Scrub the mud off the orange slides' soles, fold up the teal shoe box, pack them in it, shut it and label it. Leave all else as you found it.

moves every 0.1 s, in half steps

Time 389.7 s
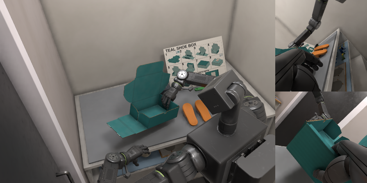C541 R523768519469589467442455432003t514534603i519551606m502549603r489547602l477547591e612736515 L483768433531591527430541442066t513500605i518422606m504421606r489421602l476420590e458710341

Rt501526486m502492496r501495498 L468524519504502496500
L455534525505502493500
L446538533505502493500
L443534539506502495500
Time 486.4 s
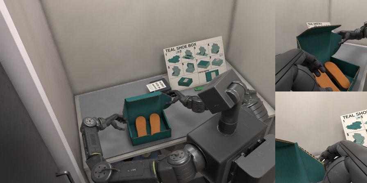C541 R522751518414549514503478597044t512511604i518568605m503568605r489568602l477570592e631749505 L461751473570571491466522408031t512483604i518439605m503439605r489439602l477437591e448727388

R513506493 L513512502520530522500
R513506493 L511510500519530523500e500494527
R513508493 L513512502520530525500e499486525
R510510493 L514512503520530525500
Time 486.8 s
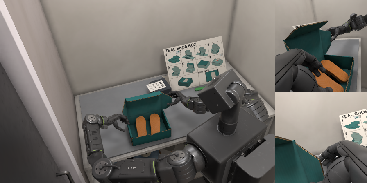C541 R524752517414549514503478597044t512511604i518568605m503568605r489568602l477570592e633749504 L463754474558580489448526419031t512483604i518439605m503439605r489439602l477437591e449727392

R510510493 L514512503522530526500e498482521
R510510493 L515514502520530528500
R510508493 L515514502520530528500e498478515
R507508493 L515514502520530528500
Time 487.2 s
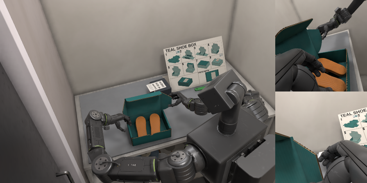C541 R525754516414549514503478597044t512511604i518568605m503568605r489568602l477570592e634750503 L464757474543590490431526432031t512483604i518439605m503439605r489439602l477437591e448724394

R507508493 L517514504519528526500e497472514
R506510495e503500500 L517516504517526528500
R506508495 L514516503514524527500e497468514
R506508495 L513516502512524527500
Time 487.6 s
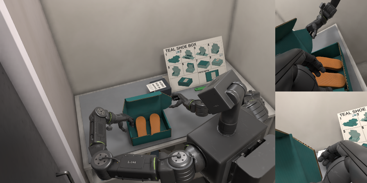C541 R526756515414549514503478597044t512511604i518568605m503568605r489568602l477570592e635750503 L466760475528596494418520447031t512483604i518439605m503439605r489439602l477437591e448720396

R506508495 L513520502510524526500e501478513
R506508495 L513524502509522527500
R506506497 L511526503510522529500
R506506497 L511528503507520529500
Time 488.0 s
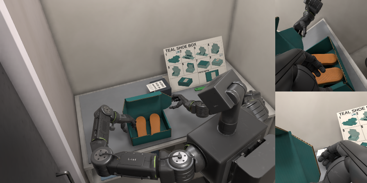C541 R526757514414549514503478597044t512511604i518568605m503568605r489568602l477570592e636750502 L467764476512599497409509459031t512483604i518439605m503439605r489439602l477437591e448717397

L510526502507518526500
R504504496 L507520502505514520500
L504512502504508513500
hold
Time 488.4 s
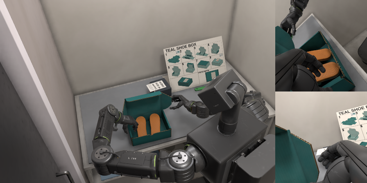C541 R527758514414549514503478597044t512511604i518568605m503568605r489568602l477570592e637750502 L468768477499600500406499467031t512483604i518439605m503439605r489439602l477437591e448717399

hold
hold
L500508497
L500518497
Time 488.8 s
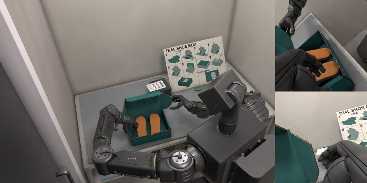C541 R527758514414549514503478597044t512511604i518568605m503568605r489568602l477570592e637750502 L468768477498600500405498468031t512483604i518439605m503439605r489439602l477437591e448717399

L499530499
L497536497
L497540497
L499540496
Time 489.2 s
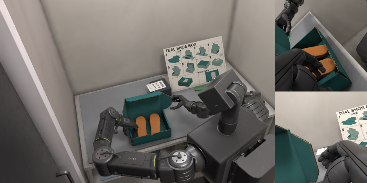C541 R527758514414549514503478597044t512511604i518568605m503568605r489568602l477570592e637750502 L467774477498600500405498468031t512483604i518439605m503439605r489439602l477437591e449720399

L500538497
L501532499
L501520499
hold
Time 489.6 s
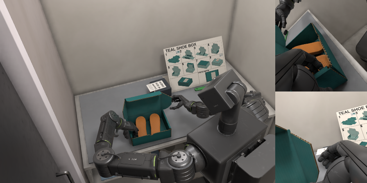C541 R527758514414549514503478597044t512511604i518568605m503568605r489568602l477570592e637750502 L467780477498600500405498468031t512483604i518439605m503439605r489439602l477437591e449722400

hold
hold
R500498503 L501500499t500497500i500503500m500503500r500503500l500504500
R501498507 L501502499t500495500i500505500m500505500r500506500l500506500
R501498513 L501504499m500505500
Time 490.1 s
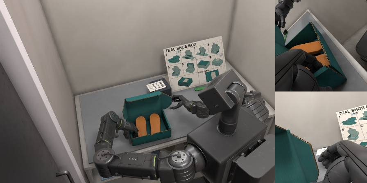C541 R527758515414549514503478597044t512511604i518568605m503568605r489568602l477570592e637750502 L467780477498600500405498468026t513480604i518442605m503441605r489442603l477440591e449723400

R504500516 L501504499t500496500i500505500m500505500r500506500l500505500
R504500516 L503504500t500496500i500505500m500505500r500506500l500505500
R504498516 Lt500496500i500505500m500505500r500506500l500505500e501496507
R502498517 L501502499t500496500i500505500m500505500l500504500
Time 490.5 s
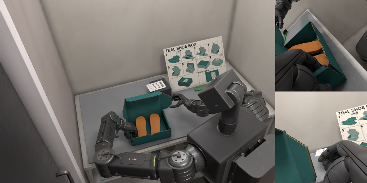C541 R527758518414549513503478597044t512511604i518568605m503568605r489568602l477570592e638749502 L468781477498600500405498468015t513475604i518448605m503448605r489449603l477447591e449723400

R502500517 Lt500496500i500505500m500505500r500500499l500504500
R501500516 L501500499t500496500i500505500m500505500l500504500
R502500514 L504500499t500499500i500505500l500504500
R504498516500498500500 L511500500500498503500t500501500i500506500m500500499l500499500
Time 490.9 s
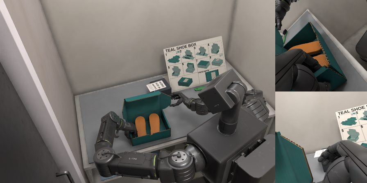C541 R527758520414549514503478597044t512511604i518568605m503568605r489568602l477570592e638748502 L468781477498600500405498468008t513473605i518453606m503452606r489449602l477451592e449722400

R505498514 L517500501498496504500t501491498i499504499m501502499l501500500
R507498513 L524500502498494504500t503476491i499509495m501506497r500502500l500501500
R507498513500498500500 L528500501498494504500t505465482i499516491m501509496r500503499
R507500513500496500500 L531500501498492504500t505465480i499518489m500510495r501504499
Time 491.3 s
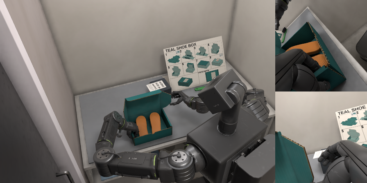C541 R528758523414549512501478597044t512511604i518568605m503568605r489568602l477570592e640746503 L471781477496600499406496465004t513470604i517454606m504453605r489450602l477451592e449722400

R507500513 L532500503498492504500t505466481i499520489m500511495r501503499l501502499
R505500512500496500500 L532500503497492506500t505467482
R505498509 L532500503497492506500l500501500
R505498509500496500500 L530500503497494506500
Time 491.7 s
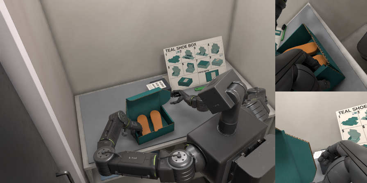C541 R529758525414549511499478598044t512511604i518568605m503568605r489568602l477570592e641745503 L476782478493600497408492461004t513470604i519454605m503454605r490452601l478453591e449721401

R505498509 L528500504498494504500
L522500504
R504498504500498500500 L518500502500496503500
L511500500
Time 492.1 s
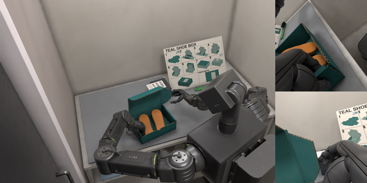C541 R529758526414549509498478598044t512511604i518568605m503568605r489568602l477570592e642744503 L479782479491600496410490459004t514470604i519454605m503454605r490453601l477453591e449721402

hold
hold
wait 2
R500498497 L501506499
R497496497 L501510499
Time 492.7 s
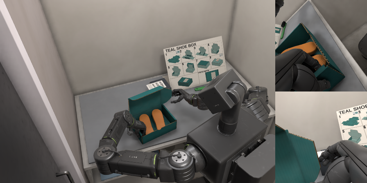C541 R529758527413549509497478598044t512511604i518568605m503568605r489568602l477570592e643743503 L480782479491599496410490458004t514470604i519454605m503454605r490453601l477453591e449721402

R496496496 L501518499e501502507
R494496497 L501526499
R493496495 L501532499
R492496494 L499538499t504466481i498518491r500501500l500501500
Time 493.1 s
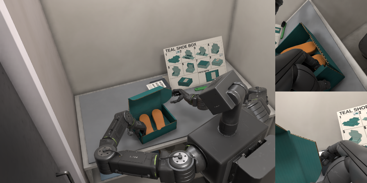C541 R529757526413549509497478597044t512511604i518568605m503568605r489568602l477570592e642744503 L480783479490599497410490458003t514471604i519456605m503455604r490453601l477453591e449721403

R489496494 L499540499
R490496493e490500504 L499536499
R492498488
R494498484500502500500
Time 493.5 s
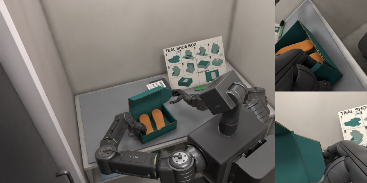C541 R527757525413549509497478597044t512511604i518568605m503568605r489568602l477570592e640745504 L480785479490599497410490458003t513471604i516456604m503455604r490454601l477454591e450722403

R495500477500504500500
R495500474
R493500471500504500500
R490500474500504500500
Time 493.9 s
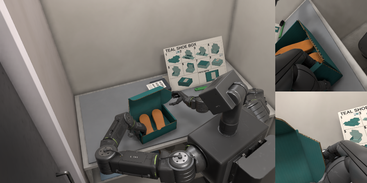C541 R526757521414549511499478597044t512511604i518568606m503568605r489568602l477570592e638747503 L480786479490599497410490458003t514471604i516456604m503456604r490454601l477454591e450722403

R487498474500506500500
R487498477
R484500477500506500500i500498500
R482500478500504503500
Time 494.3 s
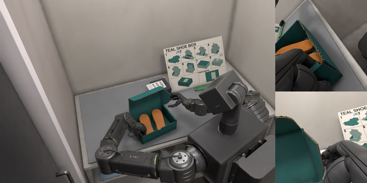C541 R525757517414549513503478597045t512511604i517569606m503568605r489568602l477570592e634750503 L480786479490599497410490458003t514471604i516456604m503456604r490454601l477454591e450722403

R480500478498504504500e470518497
R480500481498504504500i501497499
R478500482498504504500
R475500485498504504500
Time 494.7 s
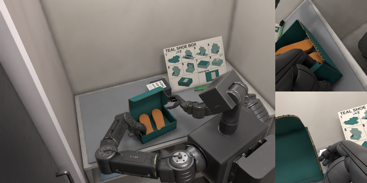C541 R521757514413547515506479598045t512511604i518569605m503568605r489568602l477570592e629754502 L480786479490599497410490458003t514471604i516456604m503456604r490454601l477454591e450722403

R474500486497504506500i500496500
R472500488497504506500
R474500489498504504500
R475500493498504504500i501495500
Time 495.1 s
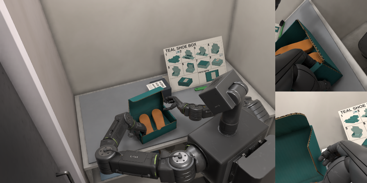C541 R517757512412545517509480598045t512511604i517569605m503568605r489568602l477570592e624757501 L480786479490599497410490458003t514471604i516456604m503456604r490454601l477454591e450722403

R476500495498504504500e471526486
R479500498498504504500
R479500498e475530479
R480500499500502503500
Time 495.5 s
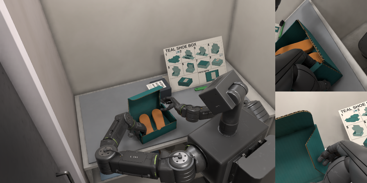C541 R514756511412543519511481598043t512511604i518566605m503568605r489568602l477570592e619761499 L480786479490599497410490458003t514471604i516456604m503456604r490454601l477454591e450722403

R483500502500502503500e480526478
R486500502500504503500i500499501
R489500502i500500501e485522478
R489500502
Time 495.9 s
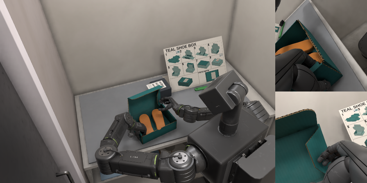C541 R511756511412542520513481597043t512511604i518565606m503568605r489568602l477570592e616765496 L480786479490599497410490458003t514471604i516456604m503456604r490454601l477454591e450722403

Ri500501500
hold
hold
Ri500501500
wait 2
Ri500501499
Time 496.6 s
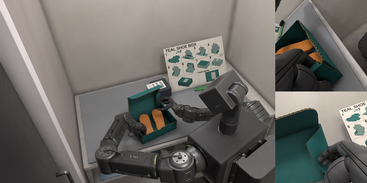C541 R510756512412542521514481597044t512511604i518567606m503568605r489568602l477570592e615766495 L480786479490599497410490458003t514471604i516456604m503456604r490454601l477454591e450722403

hold
R497502503i500502500
hold
hold
